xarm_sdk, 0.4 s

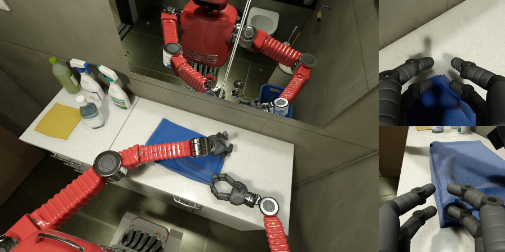R 495 -284 63, 19 92 -34, 98 -21 -1, 15, tips 18 -16 147, 18 15 147, -18 16 147, -18 -16 147. L 692 -293 66, 55 -50 -67, -67 -74 0, 22, tips 18 19 146, 18 -19 146, -18 -20 146, -18 19 147. Camera 257 -206 922, 48 11 -87, 32 -95 5
right.set_servo_cartesian([495.1, -284.2, 62.6, -178.9, -69.9, 76.9])
right.set_gripper_position(98)
right.move_thumb(18.3, -15.8, 146.5)
right.move_index(18.4, 14.8, 146.7)
right.move_middle(-18.4, 15.7, 146.8)
right.move_ring(-18.4, -15.6, 146.8)
left.set_servo_cartesian([692.1, -292.7, 65.7, 179.9, -47.9, -41.8])
left.set_gripper_position(150)
left.move_thumb(18.5, 19.5, 146.5)
left.move_index(18.4, -18.8, 146.4)
left.move_middle(-18.4, -20.2, 146.3)
left.move_ring(-18.4, 19.3, 146.6)

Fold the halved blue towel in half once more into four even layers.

right.set_servo_cartesian([491.6, -310.6, 87.5, -180.0, -67.1, 76.5])
right.set_gripper_position(148)
right.move_thumb(18.3, -19.4, 146.5)
right.move_index(18.4, 20.0, 146.7)
right.move_middle(-18.4, 19.3, 146.4)
right.move_ring(-18.4, -19.8, 146.8)
left.set_servo_cartesian([684.7, -294.5, 106.0, 179.9, -48.0, -41.9])
left.set_gripper_position(207)
left.move_thumb(18.5, 23.3, 146.4)
left.move_index(18.4, -23.6, 146.4)
left.move_middle(-18.4, -24.3, 146.1)
left.move_ring(-18.4, 23.9, 146.7)
